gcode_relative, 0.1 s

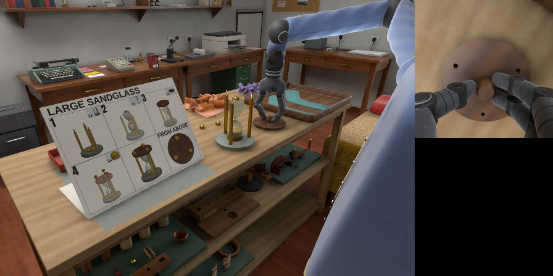R 637 -424 40, 0 0 -100, -92 -38 0, 21, tips 0 -22 176, 15 21 178, -15 23 178. Base. Camera 24 578 493, 63 -64 -44, -71 -70 -1

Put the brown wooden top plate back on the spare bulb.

G91 G1 X0.4 Y-0.5 Z8.2 A0.0 B0.0 C0.0 S5.8
M100 (thumb) 0.0 1.2 -0.2
M100 (index) 0.0 -1.1 0.0
